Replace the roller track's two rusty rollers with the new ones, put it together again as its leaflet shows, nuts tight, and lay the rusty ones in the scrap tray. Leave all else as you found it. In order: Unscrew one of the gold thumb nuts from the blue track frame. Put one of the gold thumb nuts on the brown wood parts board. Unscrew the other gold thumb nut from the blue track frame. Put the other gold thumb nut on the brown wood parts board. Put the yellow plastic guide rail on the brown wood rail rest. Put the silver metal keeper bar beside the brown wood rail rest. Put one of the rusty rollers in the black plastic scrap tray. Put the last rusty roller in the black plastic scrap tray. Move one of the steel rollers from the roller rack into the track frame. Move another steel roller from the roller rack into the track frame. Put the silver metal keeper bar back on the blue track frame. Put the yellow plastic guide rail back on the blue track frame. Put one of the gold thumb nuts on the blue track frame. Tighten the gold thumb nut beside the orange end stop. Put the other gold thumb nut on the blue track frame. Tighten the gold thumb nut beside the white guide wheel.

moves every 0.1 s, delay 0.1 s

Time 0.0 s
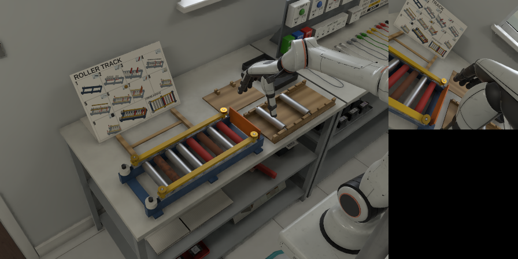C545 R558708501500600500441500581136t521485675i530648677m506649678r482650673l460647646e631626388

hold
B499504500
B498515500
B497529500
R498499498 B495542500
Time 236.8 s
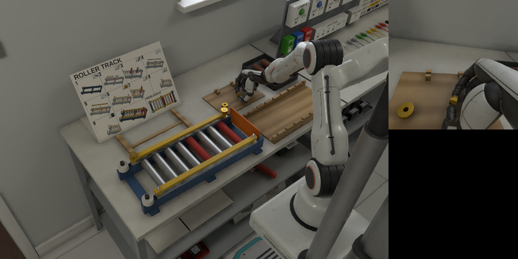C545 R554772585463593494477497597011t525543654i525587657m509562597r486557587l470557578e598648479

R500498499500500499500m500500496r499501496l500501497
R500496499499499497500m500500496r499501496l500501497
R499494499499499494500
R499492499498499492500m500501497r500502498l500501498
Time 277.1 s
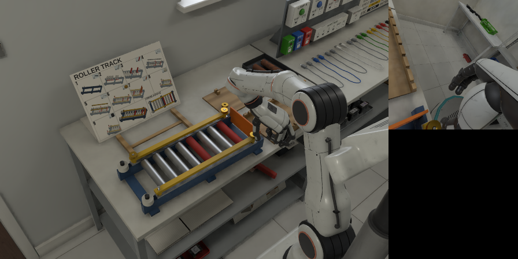C545 R572746489500600499597500477067t520525676i533613678m509613678r486558593l469556585e573635406

R481501514t503493501
R489500521t505492501
R496500517
R499500507501500501500t506500500
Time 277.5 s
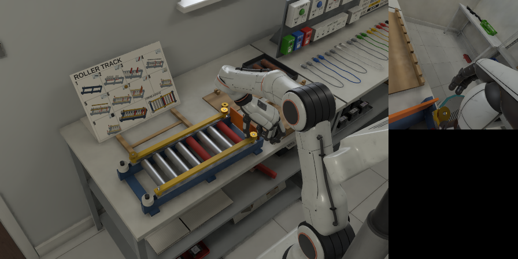C545 R566746495501600499597499477076t521516677i533613678m509613678r486558593l469556585e569638411

Rt501502500
Rt498503500
R501499500500500500500
R503500504t498502500
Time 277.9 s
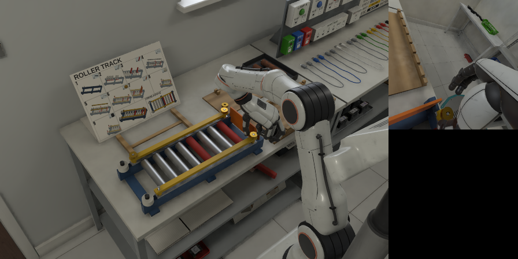C545 R565746496500600500597500477073t523518677i533613678m509613678r486558593l469556585e569639412

R506500507
R497500496t499502500
R484499481t500503500
R496498468t500503499
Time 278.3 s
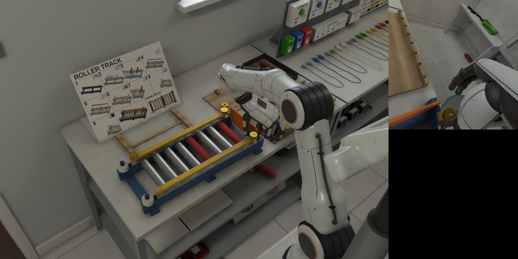C545 R565746495500600499597500477073t521519677i533613678m509613678r486558593l469556585e569639413

R522499466t500501500
R535499488
R530498517499499500500
R510498518
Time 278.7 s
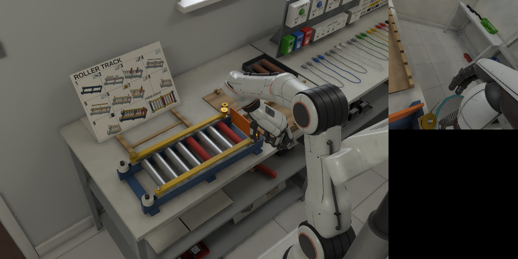C545 R573746488499600501597501478071t521520677i533613678m509613678r486558593l469556585e573634404

R489499500t502499500
R478499498t505496500
R477500509t504492500
R487500521t505492500
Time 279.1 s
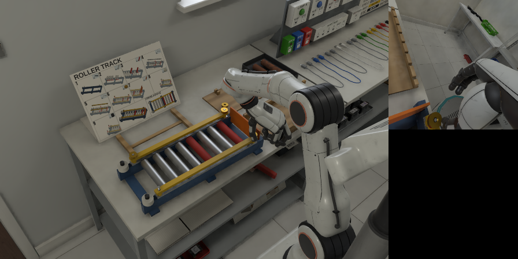C545 R569746490500600499598500478067t518524676i533613678m509613678r486558593l469556585e572635407

R498500526t507493501
R495500509t508498501
R485500484t505503500
R497499469t499503500
